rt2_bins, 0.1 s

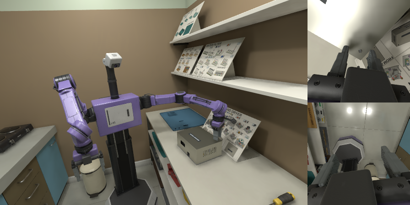R 500 -250 214, 0 0 -100, -1 -100 0, 94. L 561 524 147, 0 0 -100, -29 96 0, 43. Base. Camera 1103 -207 682, -85 43 -30, 47 88 -8

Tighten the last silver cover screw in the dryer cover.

0 128 128 128 128 128 128 0 124 114 135 128 128 128 91 128 128 128
